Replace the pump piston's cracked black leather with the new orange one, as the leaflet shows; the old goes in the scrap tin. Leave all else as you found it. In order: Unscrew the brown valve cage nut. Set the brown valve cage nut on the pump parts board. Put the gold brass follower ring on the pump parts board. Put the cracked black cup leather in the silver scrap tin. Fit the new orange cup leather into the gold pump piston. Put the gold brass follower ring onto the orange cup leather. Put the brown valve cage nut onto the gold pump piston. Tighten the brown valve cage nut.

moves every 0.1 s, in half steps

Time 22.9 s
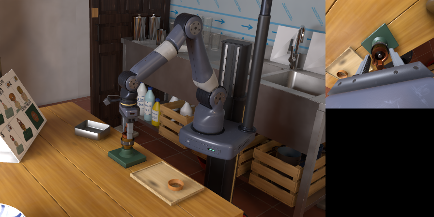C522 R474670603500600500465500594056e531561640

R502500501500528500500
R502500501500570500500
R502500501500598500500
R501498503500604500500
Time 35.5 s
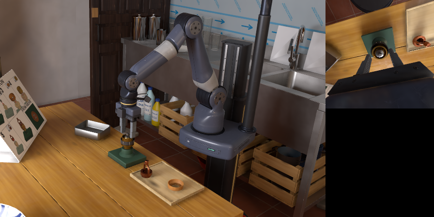C522 R474671603500600500568500427053e531561640

R502526501
R500520500
R502518501
R501516503
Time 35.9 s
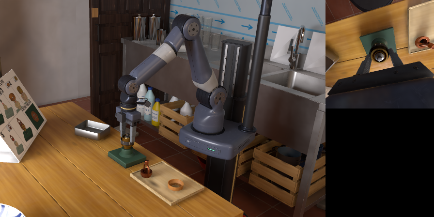C522 R474674603500600500568500427053e529562639

R501514503
R501516503
hold
R501518503500500500484
hold
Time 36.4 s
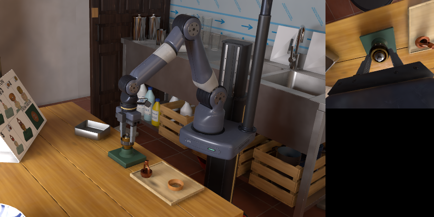C522 R474674603499600500568500427053e529562639

hold
hold
R501518503501500498500
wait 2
R501500503
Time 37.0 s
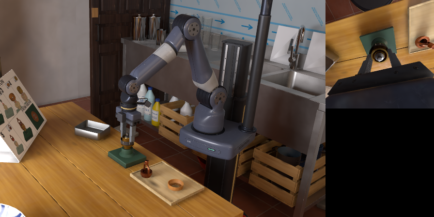C522 R474674603499600500568500427047e529562639

R501480503
R502458501
R500446500
R500448500
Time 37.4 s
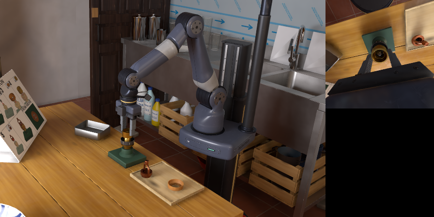C522 R474666603500600500568500427047e532560641

R501458503
R501474503
hold
R500498500
hold
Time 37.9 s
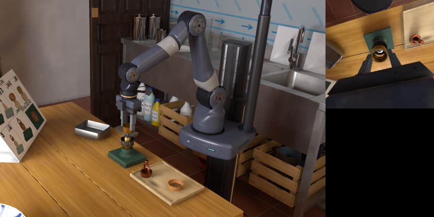C522 R474662603500600500568500427047e534559643

R504498497
R521494486
R542492474
R564500460
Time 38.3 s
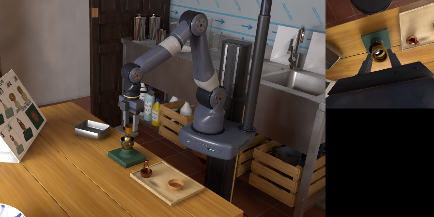C522 R479661600500600500568500427047e537558642

R579514452
R581534449500502500500
R578550451
R574564454
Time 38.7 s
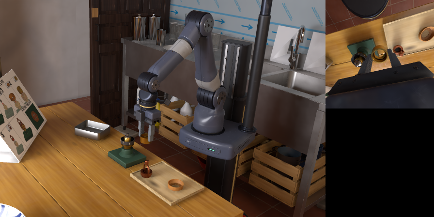C522 R495668589499600500567501426047e542558638

R568568458
R558568464499502497500
R545566473
R528558485
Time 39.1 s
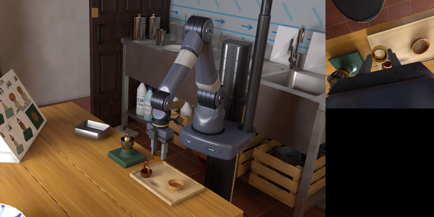C522 R508683581500600500567500426047e541562627

R514546494
R505536498
R502526501
R501514503
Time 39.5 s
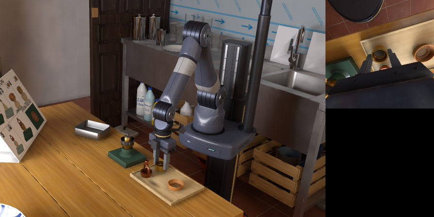C522 R510692580501600500567500426047e538566622

R499504502499502502518
hold
R499502502500500500500
R501498503
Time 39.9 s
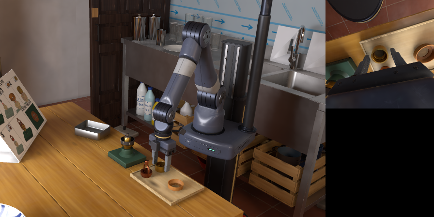C522 R510692580500600500566500425063e538566621

hold
hold
hold
R496476503500498500500
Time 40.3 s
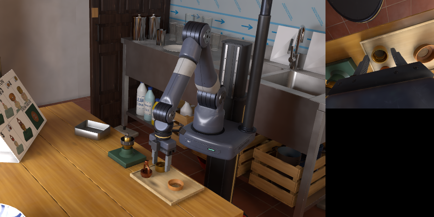C522 R510692580500600500567500425065e538566622

R490452506500496500503
R473436518500494500500
R455432531500492500503
R440432540500492500500
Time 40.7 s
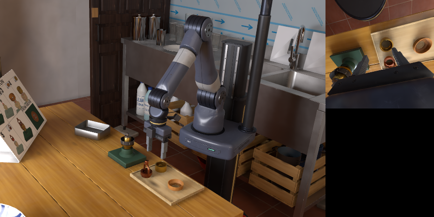C522 R503678585500600500570500429071e540561630

R433436545500492500500
R430440546500492500500
R428440547500490500505
R430446548502490501500
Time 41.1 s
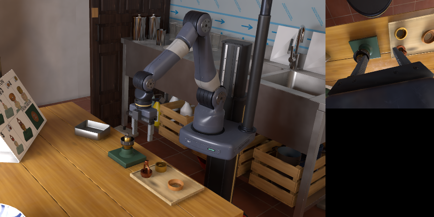C522 R488665595500600499575499434076e540558639

R430456546502492501500
R440476540500492500500
R450496533500492500500
R469516522502492501500
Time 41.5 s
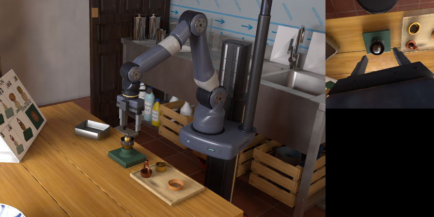C522 R476661603501600500579499438076e536558643

R483528512502492501500
R494520504
R499506502499498502500
hold
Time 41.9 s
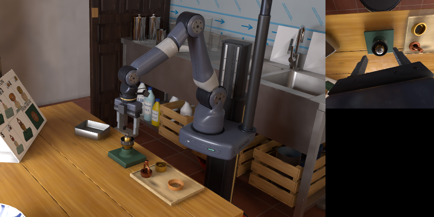C522 R474665603500600500581500441076e533560642

R502498501500500500500
hold
hold
R502520501
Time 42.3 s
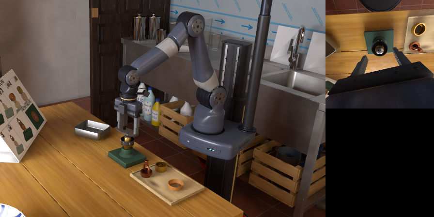C522 R474665603500600500581500441076e533560642

R502540501
R500548500
R500546500
R502536501
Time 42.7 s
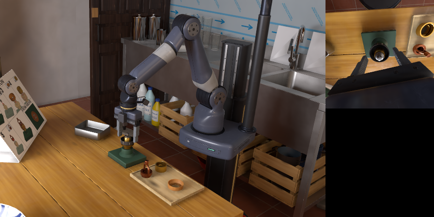C522 R474675603500600500581500441076e529562639

R501526503
R501514503
hold
hold
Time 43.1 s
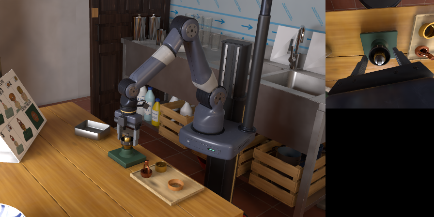C522 R474678603500600500581500441076e527563638

R500498500500500500478
hold
hold
hold
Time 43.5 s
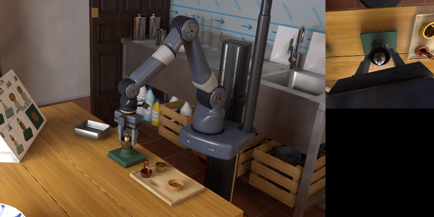C522 R474678603500600500581500441058e527564638

hold
hold
R502498501500500500494
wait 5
R499482502
R499464502
R500454500
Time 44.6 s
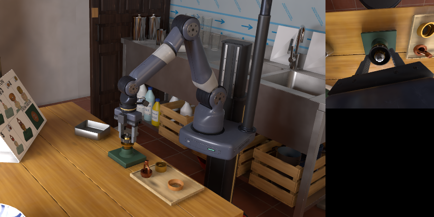C522 R474675603500600500581500441058e529562639

R501452503
R496448509500498500500
R485448517500494500500
R469464536500494500500
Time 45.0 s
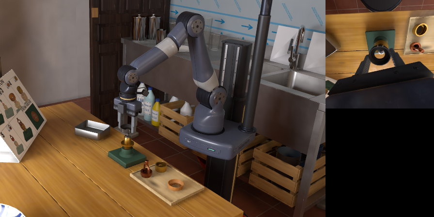C522 R473663605500600500582500443058e533559643

R452480557500494500500
R440500571500494500500
R436516575500494500500
R435526577500494500500
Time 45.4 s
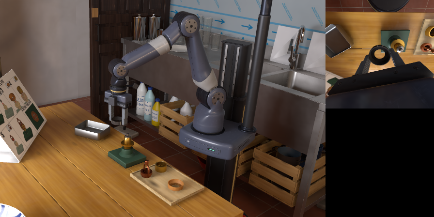C522 R461663619501600500584499446058e527561647

R436532575502494501500
R435534577501494503500
R436534575501494503500
R435532577499494502500
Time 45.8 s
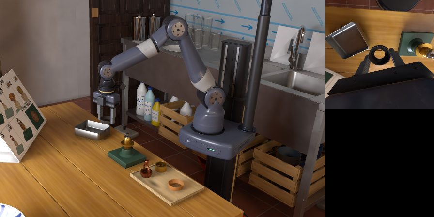C522 R447670636500600500587500450058e516566652

R438532576500494500500
R439532574502494501500
R438532572502494501500
R442530567501494503500
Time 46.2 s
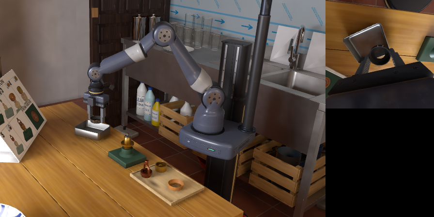C522 R433677652501600500589499454058e504575658

R451526558499494502500
R463520547500494500500
R474514534500494500500
R487506518
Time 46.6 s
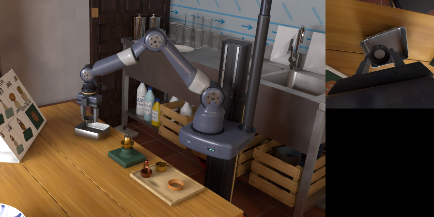C522 R424682662501600500591499459058e497582663

R497500505502498501500
hold
R501498498
R504500497
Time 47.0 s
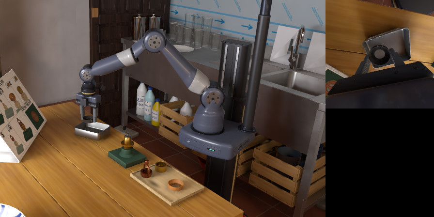C522 R424682663500600500591500459058e497582663

R512508488
R521516479499498502500
R525528477
R520536483500498500500
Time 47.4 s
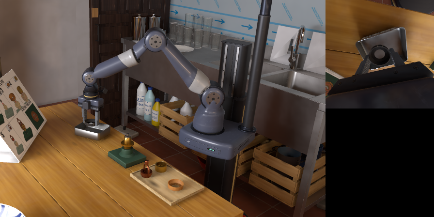C522 R427686660500600500592500460058e498581661

R512540490500496500500
R506540496
R502530501
R502522501
